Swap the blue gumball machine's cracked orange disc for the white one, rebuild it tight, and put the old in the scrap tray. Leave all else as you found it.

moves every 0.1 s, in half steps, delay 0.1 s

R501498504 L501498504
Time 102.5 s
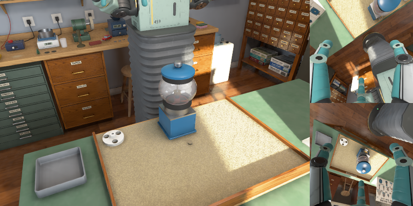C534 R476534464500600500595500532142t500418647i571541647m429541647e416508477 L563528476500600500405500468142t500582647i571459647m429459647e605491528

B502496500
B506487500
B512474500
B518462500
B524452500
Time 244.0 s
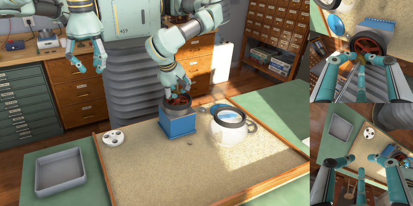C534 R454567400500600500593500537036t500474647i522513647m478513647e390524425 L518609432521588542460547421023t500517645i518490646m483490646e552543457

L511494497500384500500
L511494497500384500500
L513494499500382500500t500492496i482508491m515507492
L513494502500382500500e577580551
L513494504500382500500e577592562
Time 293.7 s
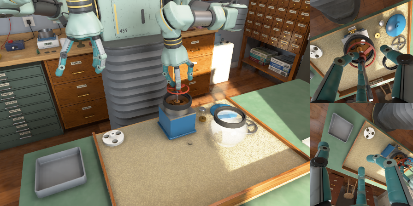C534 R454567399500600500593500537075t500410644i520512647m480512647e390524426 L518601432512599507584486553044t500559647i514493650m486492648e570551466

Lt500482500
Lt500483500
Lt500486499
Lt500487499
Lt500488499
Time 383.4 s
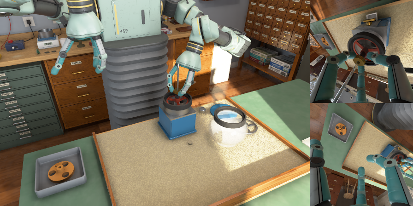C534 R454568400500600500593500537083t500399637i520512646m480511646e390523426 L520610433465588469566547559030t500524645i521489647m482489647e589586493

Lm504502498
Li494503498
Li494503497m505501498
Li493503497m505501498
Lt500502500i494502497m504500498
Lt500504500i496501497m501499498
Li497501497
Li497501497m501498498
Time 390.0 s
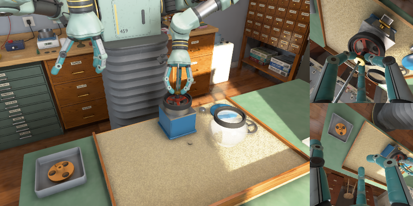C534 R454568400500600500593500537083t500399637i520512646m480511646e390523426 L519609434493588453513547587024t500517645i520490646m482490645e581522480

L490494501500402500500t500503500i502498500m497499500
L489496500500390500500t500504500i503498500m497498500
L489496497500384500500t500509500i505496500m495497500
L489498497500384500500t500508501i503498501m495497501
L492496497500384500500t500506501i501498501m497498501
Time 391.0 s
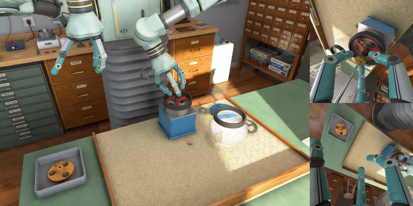C534 R454568400500600500593500537083t500399637i520512646m480511646e390523426 L518609433545588486415547525042t500529646i525485647m475486646e553526461

L500498492500384500500
L504498493500386500500
L504498493500386500500e495546489
L506498494500386500500e507550493
L507498496500384500500
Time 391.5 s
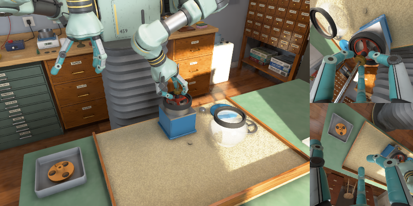C534 R454568400500600500593500537083t500399637i520512646m480511646e390523426 L517609432541588522422547459042t500529646i525485647m475485646e548533457

L510496496500384500500
L511498497500384500500
L510498499500386500500
L511498500500386500500
L513498502500386500500
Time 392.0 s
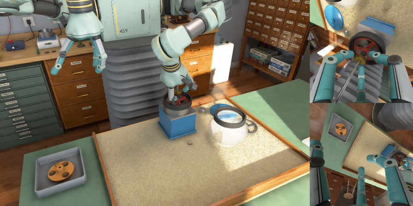C534 R454568400500600500593500537083t500399637i520512646m480511646e390523426 L518609431514588544473547416042t500529646i525485647m475485646e554542458

Re506504497 L514498503500384500500e576568535
L514498506501384501500
L513498507501384501500
L511498509501384501500
L510496510500384500500
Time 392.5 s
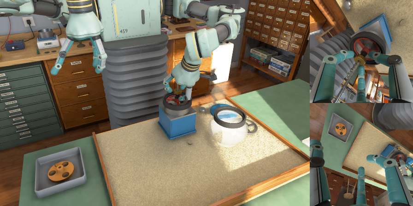C534 R454568400500600500593500537083t500399637i520512646m480511646e390523426 L519609431479588542539547421042t500529646i525485647m475485646e569554465

L508496511500382500500
L507496513500382500500
L507498513501382501500
L504498513501382501500e547580574
L501498513501382501500e536580571
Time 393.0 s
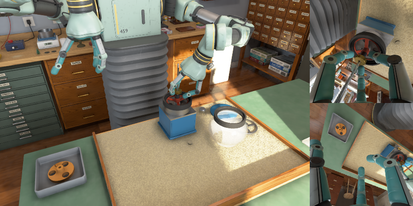C534 R454568400500600500593500537083t500399637i520512646m480511646e390523426 L520609432456589515584547471042t500529646i525485647m475485646e584569479

L498498513501382501500
L498496513501384501500
L498496513501384501500
L496496513500390503500
L496498510500418503500
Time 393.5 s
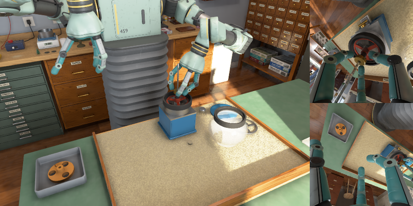C534 R454568400500600500593500537083t500399637i520512646m480511646e390523426 L520609433458589480580546538042t500529646i525485647m475485646e590582491

L497496506499450501500
hold
L499498501
hold
hold
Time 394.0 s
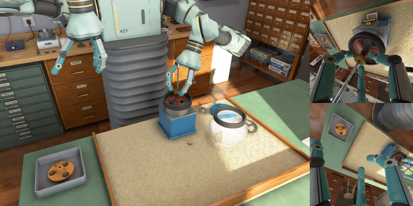C534 R454568400500600500593500537083t500399637i520512646m480511646e390523426 L520609433465588468565547559042t500529646i525485647m475485646e589586493

L500498503500502500500t500497500i496502500m503502500
Lt500489500i489506500m510506500
L500496503500504500500t500489500
L501496501500508500500t500488500i490506499m510506500
L501498499500538500500t500500499i497502498m501501499
L504498496500570500500t500497497i490506494m508504495
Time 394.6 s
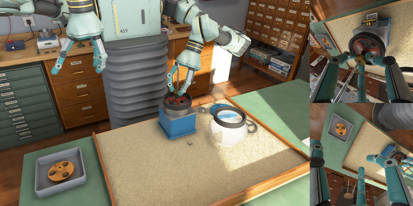C534 R454568400500600500593500537083t500399637i520512646m480511646e390523426 L520609434465588469567547558025t500518647i519489648m481489648e589586493

L504500493500596500500t500492494i484510490m515507491
L504498493500610500500t500489494i482511489m518508490
L504496493499614501500m517507491
L503494492499616501500t500491496m516507492
L502494493499616501500m516506492
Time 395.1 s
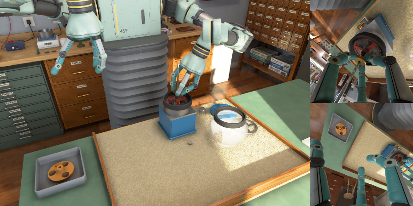C534 R454568400500600500593500537083t500399637i520512646m480511646e390523426 L520610433454588493588547513023t500517645i517490646m482491645e589579489

L500494492500616500500
L499494493500616500500
L496494493500616500500
L494494494500616500500
L493494493497616500500m517505492
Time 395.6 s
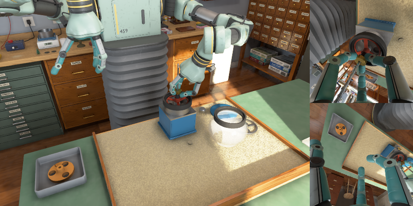C534 R454568400500600500593500537083t500399637i520512646m480511646e390523426 L519610432462588528571547448023t500517645i517490646m482491645e580565475

L492494494497616500500
L490494496497616500500
L490494498499618499500
L490494498500618500500
L490494501500618500500e416444465
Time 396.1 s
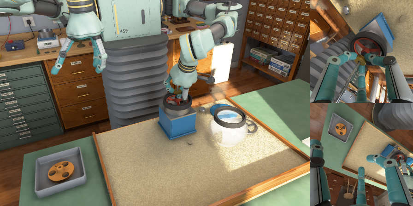C534 R454568400500600500593500537083t500399637i520512646m480511646e390523426 L519610432492588546515547413023t500517645i518490646m482491645e564550462

L490494501500618500500e427454473
L490494504499618501500m517504493e439456481
L491494506499618501500
L491494508499618501500
L493494510497618500500
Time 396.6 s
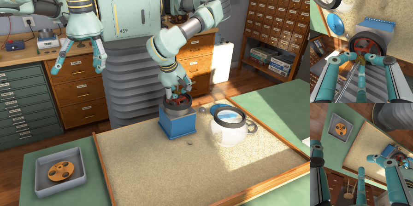C534 R454568400500600500593500537083t500399637i520512646m480511646e390523426 L518610432527588539450547428023t500517645i518490646m482491646e551540457

L493494510499618499500
L494496511500618500500
L494496511500618500500
L496496513499616501500e520466514
L498496513499616501500i483510491m518504492e532468519
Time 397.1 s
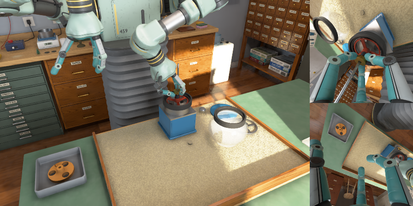C534 R454568400500600500593500537083t500399637i520512646m480511646e390523426 L518610433547588509414548484023t500517645i518490646m482491646e548531458

L498496513500618503500e542472523
L501496513501618501500e549472528
L503496511501618501500e560474534
L505496511500616500500e571478539
L505496511499616501500
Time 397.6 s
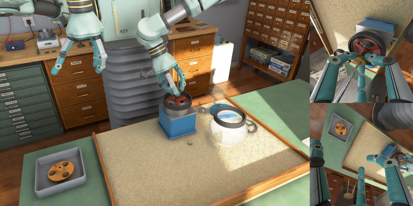C534 R454568400500600500593500537083t500399637i520512646m480511646e390523426 L518610433539588474427547549023t500517645i518491646m482491646e555524462

L507496510499616501500
L508496509501616501500
L508496506500616500500
L508496506500610500500t500492496i484507492m516503493
L506496506499582501500t500495498i486506494m513502495
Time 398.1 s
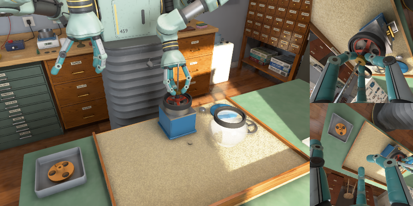C534 R454568400500600500593500537083t500399637i520512646m480511646e390523426 L519610434509588454482547587023t500517645i518491646m482491646e572522473

hold
L501496504500520500500
Li486506494m513502495
hold
hold
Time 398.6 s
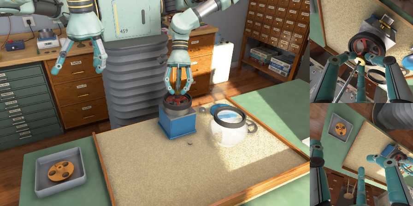C534 R454568400500600500593500537083t500399637i520512646m480511646e390523426 L519610434492588453514547587023t500518645i518490647m482490646e581522480

Lt500496498i490504495m510502496
L499496504500492500500t500499500i496502499m503501499
L496496504500464500500t500501500i501500500m499500500
L493496504500430500500t500502500i502499500m498499500
L491496503500404500500t500503500i502498500m497498500
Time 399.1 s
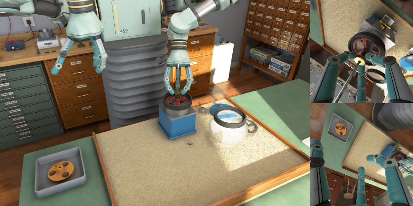C534 R454568400500600500593500537083t500399637i520512646m480511646e390523426 L519610434496588453507547588026t500519646i520490647m481489646e580522479

L490496501500390500500t500504500i503497500m497498500
L489496500500384500500t500507501i505496500m495497500
L489498500500384500500t500507500
L490498498499384499500t500505500
L492498497499384499500t500503500
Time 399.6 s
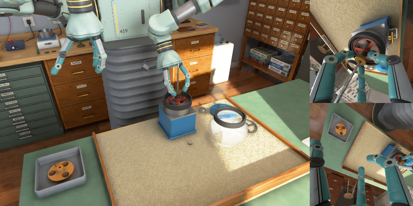C534 R454568400500600500593500537083t500399637i520512646m480511646e390523426 L518609434528589463446546570040t500527646i525486647m476486646e564523467

L494498494500384500500t500501501
L496498493500384500500
L499498493500384500500
L499498493500384500500
L500498494500386500500
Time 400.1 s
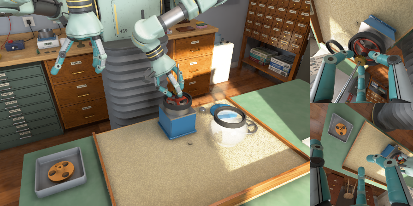C534 R454568400500600500593500537083t500399637i520512646m480511646e390523426 L517609433546588494412547512042t500529647i526485647m475486646e551527460

L502498493500386500500e486544486
L504498493500386500500
L504496493500384500500
L509498494500384500500
L510498496500384500500
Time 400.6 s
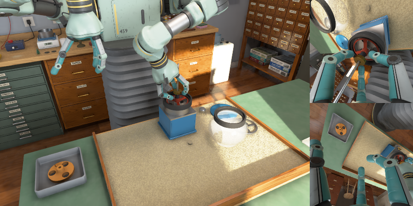C534 R454568400500600500593500537083t500399637i520512646m480511646e390523426 L517609432537588528429547447042t500529647i526485647m475486646e548535457

L511498497500386500500e537552506
L511498500500386500500e548556512
L511498500500386500500e558558519
Re506502497 L513498502500384500500e567562527
L514498503500384500500
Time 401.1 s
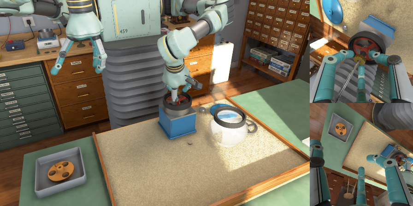C534 R454568400501600500593500537083t500399637i520512646m480511646e390523426 L518609431507588546486547413042t500529647i526485647m475486646e556544459

L514496506500384500500
L513498507501384501500
L511498509501384501500
L510498510501384501500
L510496510501382501500
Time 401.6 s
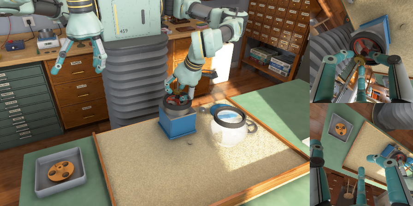C534 R454568400500600500593500537083t500399637i520512646m480511646e390523426 L519609431473588538551547428042t500529647i526485647m475486646e572557467

L508496511500382500500
L507496513501382501500e558584577
L504496513501382501500e547580574
L503496514501384501500e536578571
L501496513501384501500
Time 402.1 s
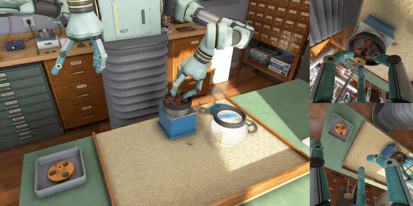C534 R454568400500600500593500537083t500399637i520512646m480511646e390523426 L520609432454588508587547484042t500529647i526485647m475486646e586573482

L498496513501384501500
L496498513501382501500
L496496513501388501500
L496496510499416501500
hold
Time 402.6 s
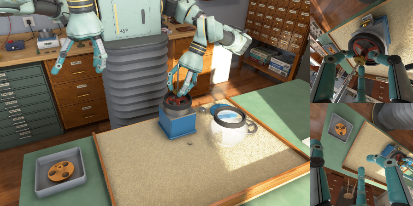C534 R454568400500600500593500537083t500399637i520512646m480511646e390523426 L520609433461589474574547549042t500529647i526485647m475486646e590584493

hold
hold
hold
hold
Lt500495500i495502500m503502501
L500498503500502500500t500487500i489506500m510506501
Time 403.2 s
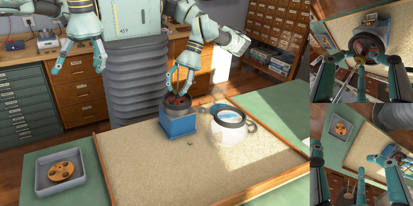C534 R454568400500600500593500537083t500399637i520512646m480511646e390523426 L520609434465588468566547559042t500529647i526485647m475486646e589586493

Lt500487500i489506500m510506500
L500498500500508500500i489506499m511506499
L501498499500536500500t500499498i495503497m505503497
L504498496500570500500t500494495i488507493m512506493
L504500493500598500500t500488493i483510489m518509489
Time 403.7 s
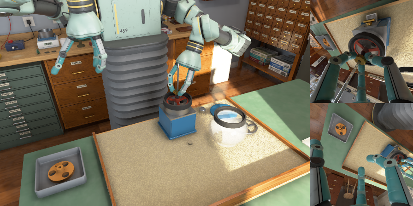C534 R454568400500600500593500537083t500399637i520512646m480511646e390523426 L520609434463588470569547555025t500518647i518489648m481490648e590586493

L506498492500610500500t500488494
L503496492500614500500i483511490
L503496492500616500500m517507491
L500496492500616500500t500490495
L497496491499616501500
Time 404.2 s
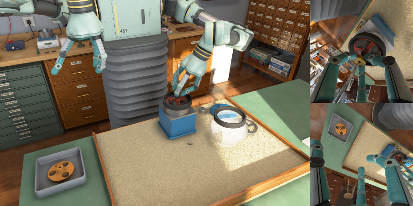C534 R454568400500600500593500537083t500399637i520512646m480511646e390523426 L520610433453588501588547499022t500517645i518490646m482491646e588577486

L497496491499616501500
L494496491499616501500
L493496493500616500500m517506492
L492494494499616499500
L490494496497618500500
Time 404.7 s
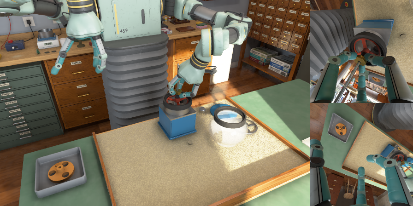C534 R454568400500600500593500537083t500399637i520512646m480511646e390523426 L519610432466588534562548438022t500517645i518490646m482491646e577561472

L492496497497618500500
L490496498499618501500
L492496500499616499500e409444455
L490496501499616499500i482510490m517505492
L490496504499618499500
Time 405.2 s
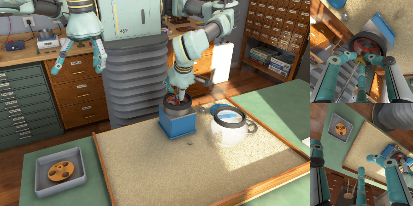C534 R454568400500600500593500537083t500399637i520512646m480511646e390523426 L518610432499588547501547412022t500517645i518490646m482491646e560547460

L490496504499618501500
L490496507499618501500
L491496508499618501500
L493494510500618500500
L491494511500618500500
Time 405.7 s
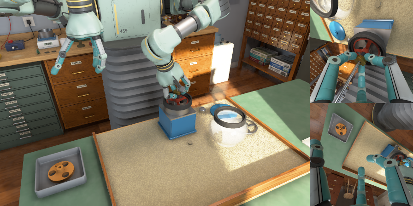C534 R454568400500600500593500537083t500399637i520512646m480511646e390523426 L518610432532588534439547436022t500517645i518490646m482491646e550538457

L494494511500618500500e494462506
L496494513499618501500m518504492e510468510
L497494514499618501500
L498494513499618501500
L501496513499616501500
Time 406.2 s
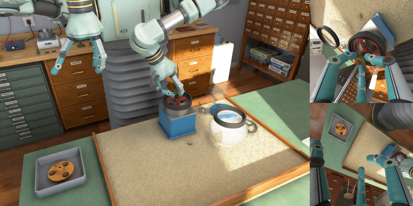C534 R454568400500600500593500537083t500399637i520512646m480511646e390523426 L518610433547588502412547497022t500517645i518490646m482491646e549530458

L503496511500616500500
L504496513501616501500
L505494511501616501500
L507494510501616501500
L508494509500616500500
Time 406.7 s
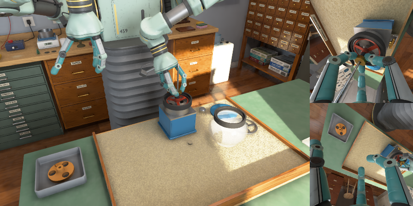C534 R454568400501600500593499537083t500399637i520512646m480511646e390523426 L518610434535588468436547560022t500517645i518491646m482491646e558523463

L508496509499616501500
L510496507499616501500
L510496504499610501500
L507494504500582500500
L504494504500548500500i481508489
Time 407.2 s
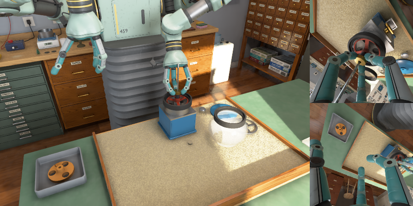C534 R454568400500600500593500537083t500399637i520512646m480511646e390523426 L519610434502588453496547588022t500517645i518491646m482491646e576521475

hold
hold
hold
hold
hold
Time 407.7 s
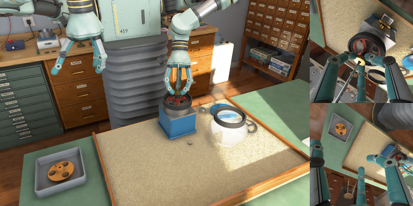C534 R454568400500600500593500537083t500399637i520512646m480511646e390523426 L519610434492588453514547587022t500517645i518491646m483491646e581521480

hold
hold
L500492506
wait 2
Lt500493497i485506493m513504495
L500490506500492500500t500498499i495502498m505501498
L497490506500464500500t500501500i501500500m499500500
L494492506500430500500t500502500i502499500m498499500
L491494503500404500500t500502499i502498499m497498499
L489496500500390500500t500503499i502497499m497498499
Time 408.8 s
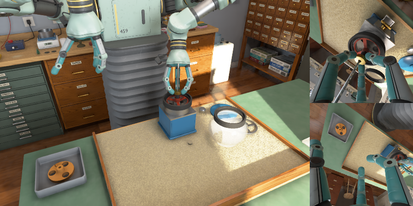C534 R454567400500600500593500537083t500399637i520512646m480511646e390523426 L519609434499588453502547588027t500520646i521490647m481490646e578521477

L490498498500386500500t500508500i505495500m494496500
L490500498500384500500m496497501
L490500498500384500500t500505501i502498501m497498501
L493498498500384500500t500502501
L493498496500384500500
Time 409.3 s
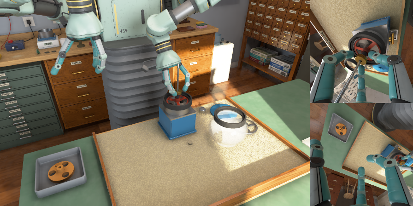C534 R454568400500600500593500537083t500399637i520512646m480511646e390523426 L518609433531589465441547566041t500528646i526485646m475486646e560522465

L496498496500384500500e450538468
L497496494501384499500
L499496496501384499500
L500496494500384500500
L502498493499386499500
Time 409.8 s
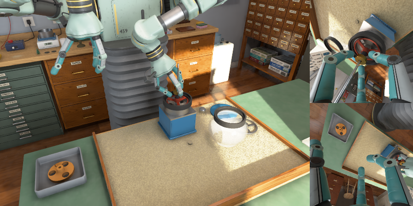C534 R454568400500600500593500537083t500399637i520512646m480511646e390523426 L517609433547588497412547505042t500529647i525486647m475486646e550528459

L504498493499386499500e495546489
L506498492500386500500e502550490
L509498494500384500500e516552496
L511498495500384500500
L511500497500386500500
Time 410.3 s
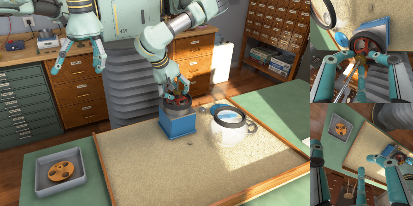C534 R454568400501600500593500537083t500399637i520512646m480511646e390523426 L517609432535588531433547442042t500529647i525486647m475486646e549536457

L510498499500386500500
L511498500500386500500
L511498503500384500500
L513498504500384500500
L511498506500384500500
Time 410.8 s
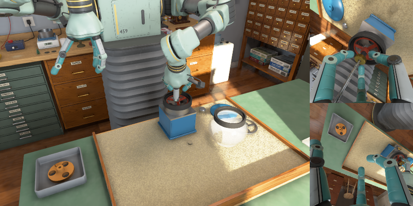C534 R454568400501600500593500537083t500399637i520512646m480511646e390523426 L518609431504588547493547412042t500529647i525486647m475486646e559546460

L511498506500384500500e584578552
L511496509501384501500
L511498509501382501500
L510498510501382501500
L508498511500382500500
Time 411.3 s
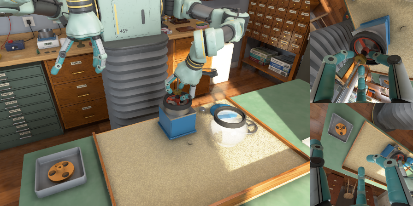C534 R454568400500600500593500537083t500399637i520512646m480511646e390523426 L519609432470588536556547432042t500529647i525486647m475486646e576560470

L507496513500384500500
L504496513500384500500
L500496514501384501500
L500498514501382501500
L498496513500382503500e517566555
